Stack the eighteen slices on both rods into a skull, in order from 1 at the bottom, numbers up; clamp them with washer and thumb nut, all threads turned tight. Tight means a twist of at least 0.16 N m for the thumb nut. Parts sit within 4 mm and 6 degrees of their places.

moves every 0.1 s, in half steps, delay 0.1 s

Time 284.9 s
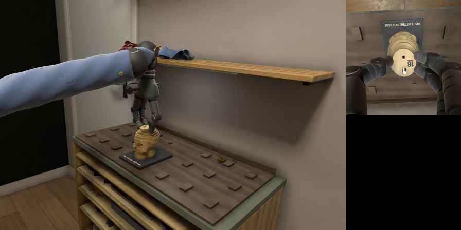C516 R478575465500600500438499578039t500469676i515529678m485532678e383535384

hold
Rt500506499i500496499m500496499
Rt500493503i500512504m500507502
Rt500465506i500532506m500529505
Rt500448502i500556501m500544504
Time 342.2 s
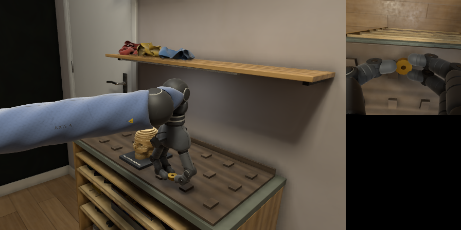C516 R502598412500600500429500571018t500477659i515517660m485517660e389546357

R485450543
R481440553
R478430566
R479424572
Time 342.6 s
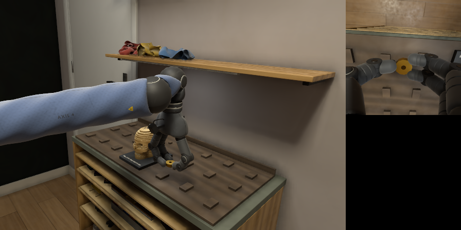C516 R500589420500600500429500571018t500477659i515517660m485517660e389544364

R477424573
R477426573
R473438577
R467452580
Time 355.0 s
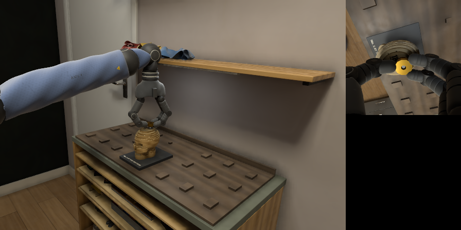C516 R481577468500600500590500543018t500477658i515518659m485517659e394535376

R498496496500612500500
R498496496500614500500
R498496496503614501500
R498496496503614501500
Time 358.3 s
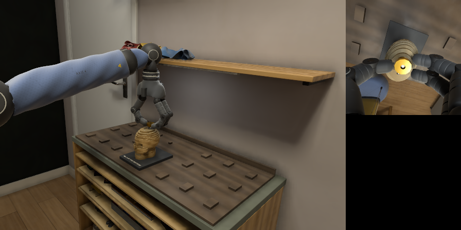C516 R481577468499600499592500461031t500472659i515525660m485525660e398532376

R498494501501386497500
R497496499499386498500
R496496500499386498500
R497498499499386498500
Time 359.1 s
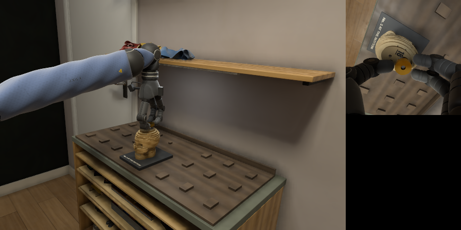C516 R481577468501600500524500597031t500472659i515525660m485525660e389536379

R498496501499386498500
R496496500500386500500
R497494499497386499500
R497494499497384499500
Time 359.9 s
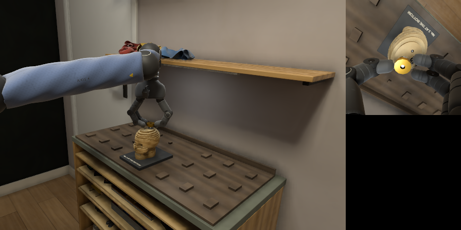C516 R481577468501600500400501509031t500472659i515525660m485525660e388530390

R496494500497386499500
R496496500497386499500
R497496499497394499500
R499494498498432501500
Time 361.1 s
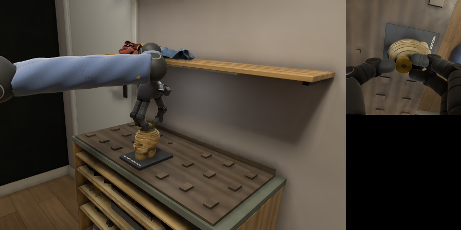C516 R481577468500600500435500424023t500476660i515521660m485521660e390522397

R498496496501598502500i500499500m500495500
R497496499503614501500i500501500m500495500
R496496500502616499500t500501500i500499499m500499500
R496496502502616499500t500504499i500496499m500498499
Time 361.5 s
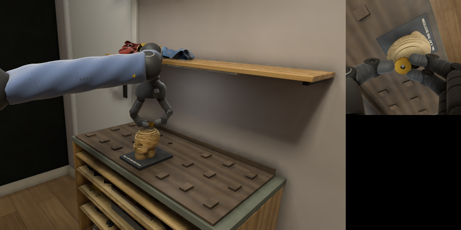C516 R481576468499600500401499485022t500473659i515519661m485517661e388527392

R497498499503616501500t500507498i500494498m500497498
R498498496503614501500t500508497i500494498m500496498
R496498497502614499500
R496496497502616499500t500507497i500494498m500495498
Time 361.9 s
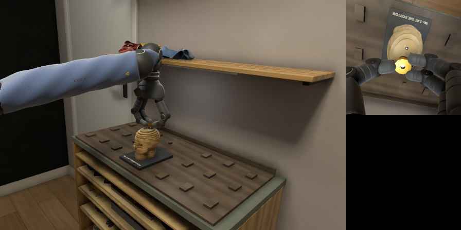C516 R481577468499600500418499557018t500476658i515516660m485515660e388532386

R495498498503616501500
R495498498501616502500
R495498498501616502500
R495498498500616500500
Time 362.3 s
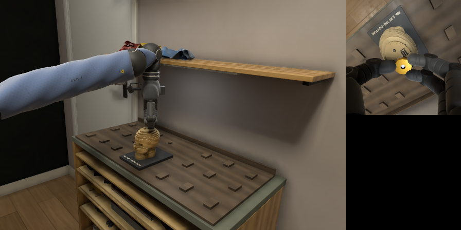C516 R481576468499600500490500599017t500476658i515516660m485515660e389535381

R495498498502614499500
R495498498502614499500
R495498498501616502500
R495498498501616502500
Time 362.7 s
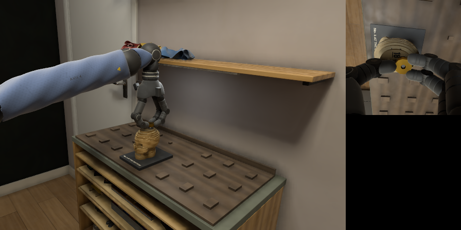C516 R481576468500600500576500565017t500477658i515516660m485515660e392535377

R495498498501616502500
R496498497500616500500
R496500497500614500500
R496500497501614502500
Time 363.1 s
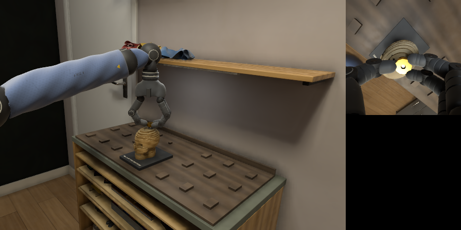C516 R481576468500600500599500483017t500477658i515516660m485515660e396533376

R496498497503616501500
R496498497501616502500
R498500496501616502500
R498500496501616502500
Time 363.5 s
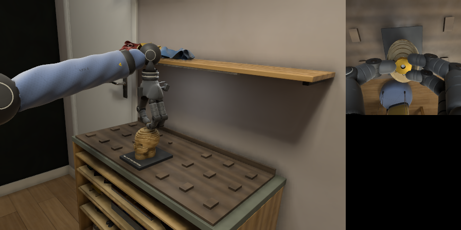C516 R481576468500600500551500414017t500476658i515516660m485515659e402529376

R497498495501614502500
R497500495501614502500
R498500496501608502500
R500498496500568500500m500497499
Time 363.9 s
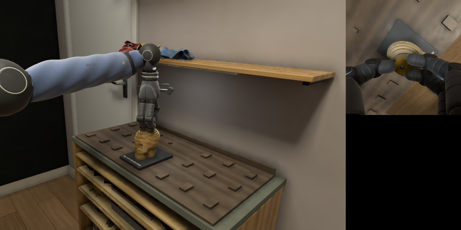C516 R481577469500600501469501405017t500475658i515515659m485514659e408524378

R499498494500524500500
hold
hold
R496496497500500500500
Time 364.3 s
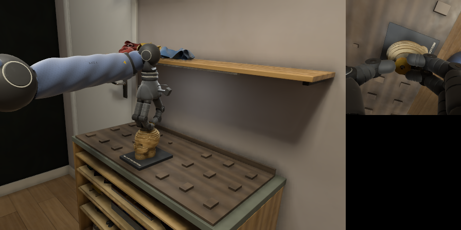C516 R481576469500600500450501413017t500475658i515515659m485514659e411521378

hold
R496496497
hold
R495496498500500500500
hold
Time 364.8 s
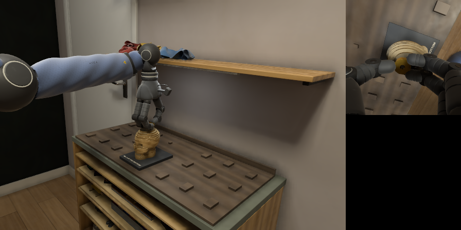C516 R481576469501600500449500414017t500475658i515515660m485514659e411521378

hold
hold
R498496496499478503500t500505498i500497499m500498500e479510512
R499498494498456501500t500502500i500499500m500499500
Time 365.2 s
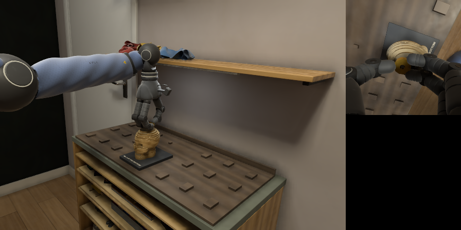C516 R481576469500600500450500413017t500475658i515515660m485514659e411521378

R499500494500424500500t500499500i500501500m500501500
R500498496499398498500t500498500i500502500m500503500
R499498498499384498500t500497500i500504500m500504500
R498498501499382498500t500496500i500506500m500506500
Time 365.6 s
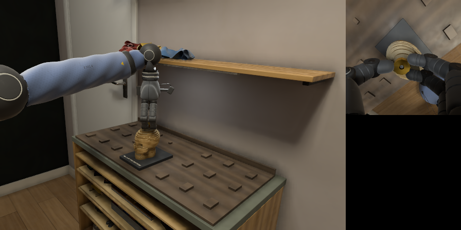C516 R481577468500600499507499400021t500472659i515516660m485516659e406526377

R497496499499380498500t500496499i500508500m500510500
R496496500499380498500i500507500m500508500
R496494502499382498500t500501500
R496496500500384500500t500504500
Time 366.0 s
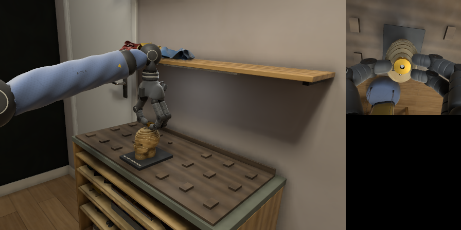C516 R481577468500600499581500442034t500468658i515524660m485525660e400532376

R496494502500384500500
R498496501499386498500
R497496499499386498500
R496496500499384498500
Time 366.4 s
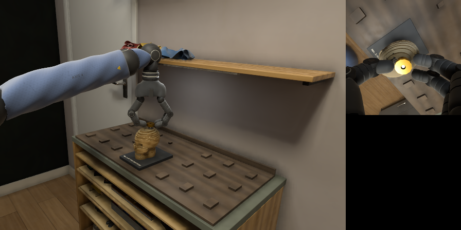C516 R481577468500600499597500524031t500472658i515526660m485526660e394535376

R497496499499384498500
R496496500500386500500
R496496500500386500500
R497496499499386498500
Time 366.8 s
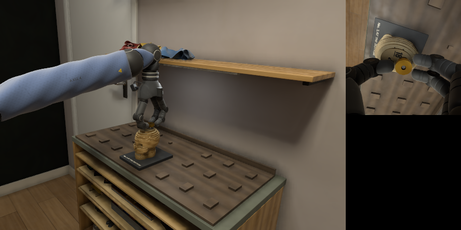C516 R481577468500600500554500584031t500473658i515526660m485526660e390536379

R497496499499386498500
R497496499499386498500
R497496499499386498500
R498494501497386499500
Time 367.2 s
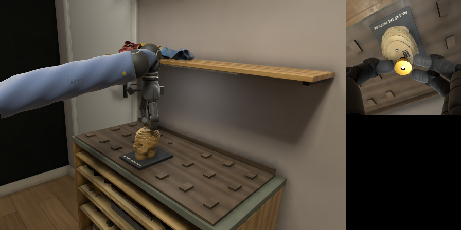C516 R481577468500600500461500592031t500473658i515526660m485526660e388535383

R498494501497386499500
R497496499499386498500
R497496499499384498500
R496496497497384499500e519472522
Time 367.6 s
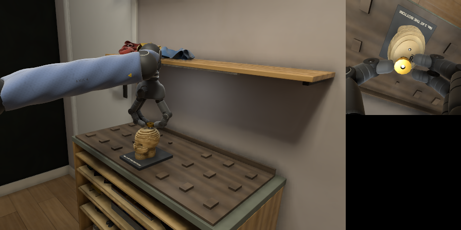C516 R481577468500600501409500541031t500473658i515526660m485526660e388531388

R497494499497386499500
R497494499497386499500
R496494500499386498500
R496494500499394498500
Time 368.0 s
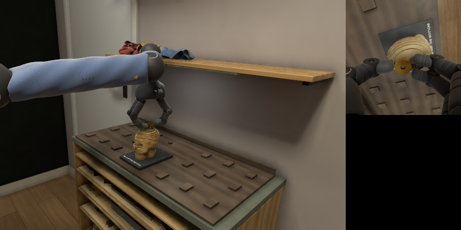C516 R481577468500600500410500457031t500473658i515526660m485526660e389526394

R497496499497432499500
R497494499498476501500
hold
hold
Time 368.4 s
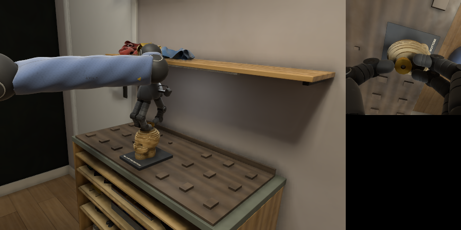C516 R481577468500600500443500418031t500473658i515526660m485526660e390521398

hold
hold
R497494499
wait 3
R496494497500504500500t500505500i500495500m500496500
R496494497500508500500
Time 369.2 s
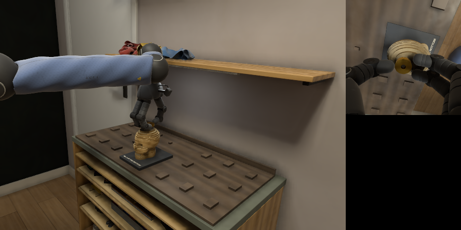C516 R481577468500600500442500418031t500473658i515526660m485526660e390521399

R497496499500516500500i500495500m500496500e514510478
R497496499500530500500t500498500i500495500m500496500
R496496497502564499500i500495500m500496501
R496496497502596499500i500495500m500496501
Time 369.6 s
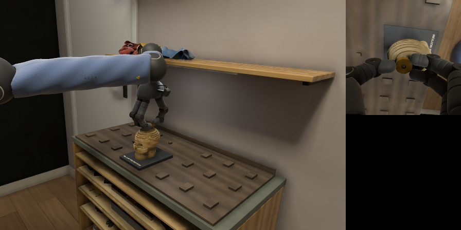C516 R481577468499600500432499426023t500476659i515520660m485522659e390523397

R497496499502610499500t500499500i500501500m500495500
R497498499503614501500i500502500m500495500
R496498502503614501500t500503499i500499499m500498499
R498498501501614502500t500505498i500495498m500497498
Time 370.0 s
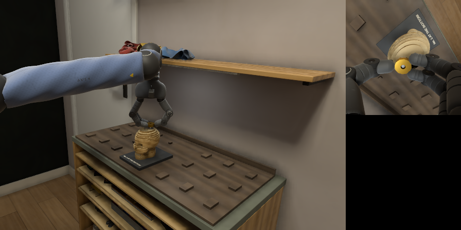C516 R481577468499600500400499505023t500473659i515519660m485517661e388529390

R497496499502614499500t500507498i500493498m500497498
R496498497502614499500t500507498m500497498
R497496499503612501500i500494498m500496498
R497498499503612501500t500506498i500494498
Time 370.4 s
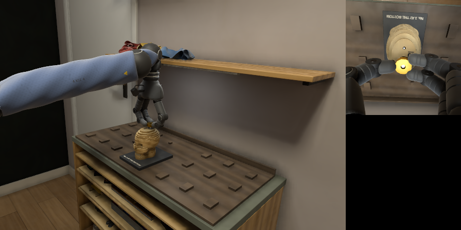C516 R481577468500600500430500572018t500476658i515517660m485516660e388534384

R497498499502614499500
R496498497500614500500
R496498497501614502500
R497498499503614501500
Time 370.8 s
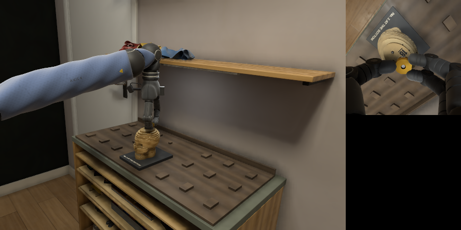C516 R481577468500600500519500598018t500476658i515517660m485516659e390535379

R496498497502614499500
R496498497502612499500
R497500499501614502500
R496500497501614502500
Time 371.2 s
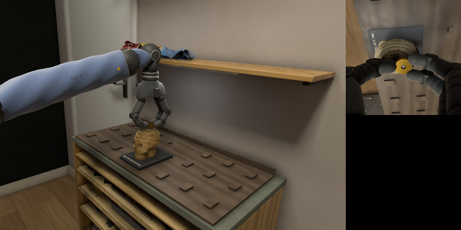C516 R481577468500600500586500551018t500477658i515517660m485516659e393535377

R496500497503614501500
R498500496502612499500i500493497m500497499
R498500496500612500500
R498500496501614502500
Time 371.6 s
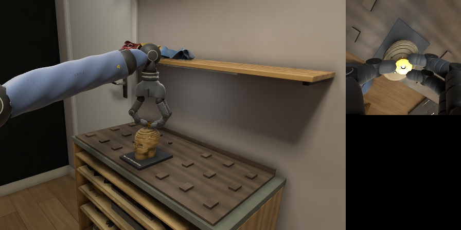C516 R481577468500600500595500469017t500477658i515517660m485516659e397533376

R498500496501614502500
R498500496501614502500
R498500496501614502500
R497500495501614502500
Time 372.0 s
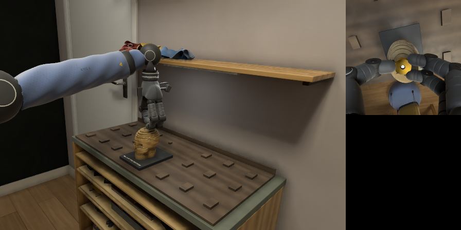C516 R481577469500600500538500408017t500476658i515516660m485515659e403528377

R499500494500612500500
R499500494500606500500
R499500494500568500500
hold
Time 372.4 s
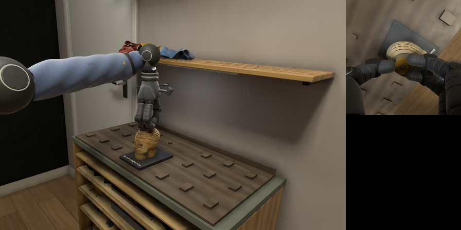C516 R481577469500600500462500408017t500475658i515515659m485515659e409523378

hold
R499500494501498502500
Rt500507497i500496498m500499500
hold
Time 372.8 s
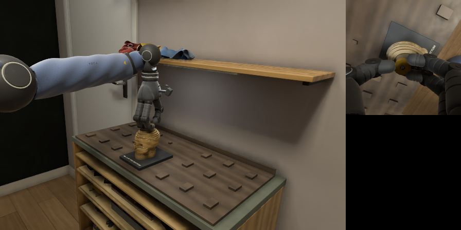C516 R481577469500600500457500410017t500475658i515515659m485515659e410522378

R496496497500500500500
hold
R496496497
hold
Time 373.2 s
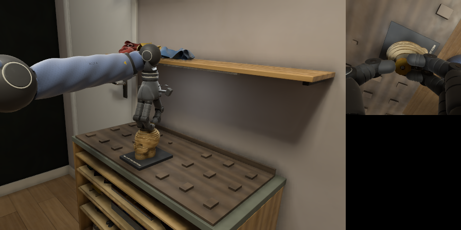C516 R481577469500600500456500410017t500475658i515515659m485516659e410522378

R495496498500500500500
hold
hold
hold
R496496497500494500500m500498500
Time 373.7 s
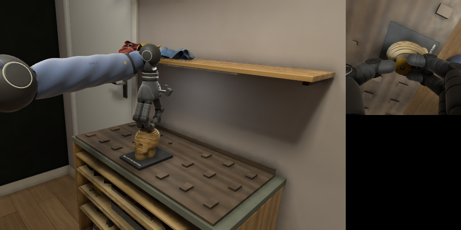C516 R481577469500600500456500410017t500476658i515515659m485516659e411521378

R498498496500478500500t500503499i500498499m500499500e478510510
R499500494500456500500t500499500i500500501m500500499
R499500494499424498500t500498500i500502500m500502500
R498500496497398499500t500497500i500503500m500503500
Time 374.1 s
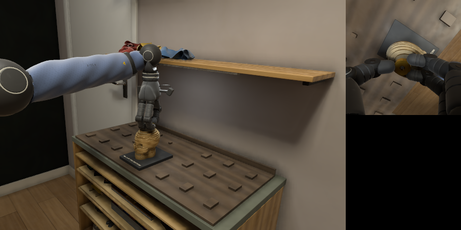C516 R481577468500600500470500405018t500475658i515515659m485516659e408524378

R496498500497384499500t500497500i500505500m500504501
R496494502499380498500t500497500i500508500m500508500
R496494502501380497500t500498501i500507501
R496494502500382500500t500500501i500506500m500505500
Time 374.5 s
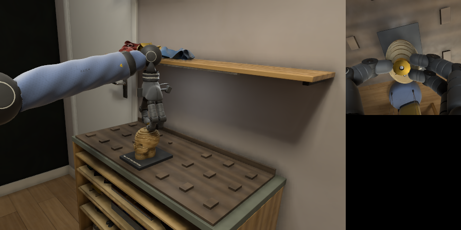C516 R481578468500600499556499417029t500470658i515521660m485522659e403529376

R498496501499384498500t500503500
R497496499499384498500m500501501
R496496500499384498500
R498494501502386499500t500501500
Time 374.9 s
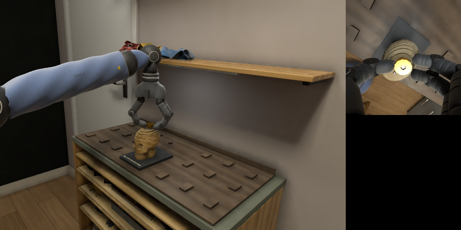C516 R481577468500600499600500490031t500472658i515526660m485525660e396533376

R496498500500386500500
R496496500499386498500
R497496499499386498500
R497496499499386498500
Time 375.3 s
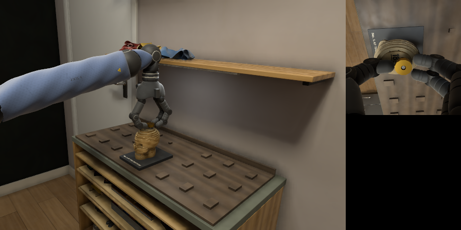C516 R481577468500600499572500569030t500473658i515526660m485525660e392536377

R497496499499386498500
R497496499499384498500
R496496502499384498500
R496496502497386499500
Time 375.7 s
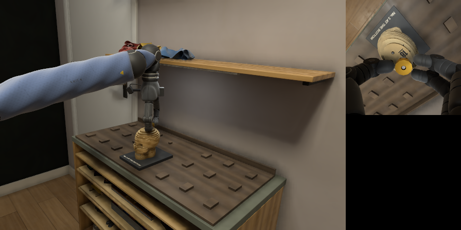C516 R481578468501600500494500600030t500473658i515526660m485525660e389536380

R497494499497386499500
R499494498499386498500
R497496499499386498500
R496496500497386499500
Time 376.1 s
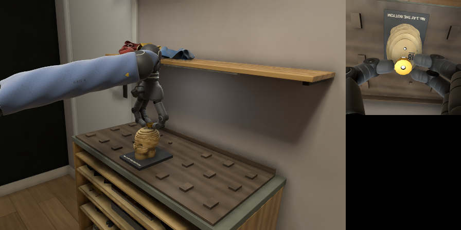C516 R481578468501600500421500561030t500473658i515526660m485525660e388533385

R497494499497386499500
R497496499497386499500
R497494499497386499500
R497494499497386499500
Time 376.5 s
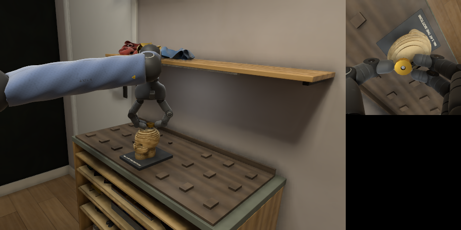C516 R481578468501600500402501479030t500473658i515526660m485525660e389528391

R497494499497384499500
R496496497497392499500
R497494499498432501500
hold
